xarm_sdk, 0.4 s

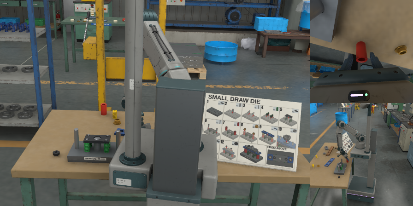R 226 167 54, -35 -31 -88, 67 -74 0, 52. Base. Camera -1068 -55 809, 92 13 -37, 15 -99 3
arm.set_servo_cartesian([225.5, 167.0, 54.2, 179.9, 27.8, 42.1])
arm.set_gripper_position(404)
base.move(0.0, 0.0, 0.0)

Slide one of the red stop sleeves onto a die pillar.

arm.set_servo_cartesian([224.3, 165.9, 48.8, 179.9, 27.7, 42.2])
base.move(0.2, 0.1, 0.0)
